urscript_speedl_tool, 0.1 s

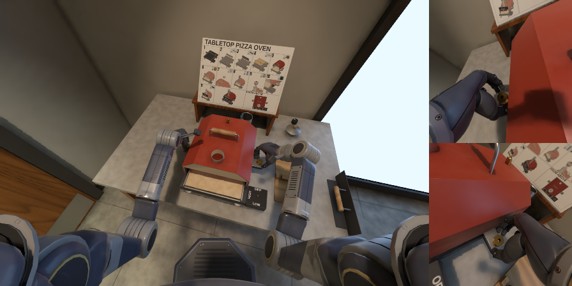R 209 653 380, -17 98 -6, -36 0 93, 38, tips 15 20 124, 24 73 125, 6 73 125, -10 40 66, -21 39 60. L -137 652 469, 16 99 3, 21 -1 -98, 38, tips 15 -20 124, 24 -73 125, 6 -73 125, -10 -40 66, -21 -39 59. Base. Head 0 53. Camera 762, 0 80 59, 100 0 0

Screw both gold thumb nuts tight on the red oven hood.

speedl(in_tool([0.000, 0.000, 0.000, 0.00, 0.00, 0.00]), a=5) # right
rq_move(156) # right
set_thumb([0.000, 0.000, 0.000]) # right
set_index([0.000, 0.000, 0.000]) # right
set_middle([0.000, 0.000, 0.000]) # right
set_ring([0.000, 0.000, 0.000]) # right
set_little([0.000, 0.000, 0.000]) # right
speedl(in_tool([0.000, 0.000, 0.000, 0.00, 0.00, 0.00]), a=5) # left
rq_move(178) # left
set_thumb([0.000, 0.000, 0.000]) # left
set_index([0.000, 0.000, 0.000]) # left
set_middle([0.000, 0.000, 0.000]) # left
set_ring([0.000, 0.000, 0.000]) # left
set_little([0.000, 0.000, 0.000]) # left
set_base([0.000, 0.000, 0.00])
set_head([0.00, 0.00])
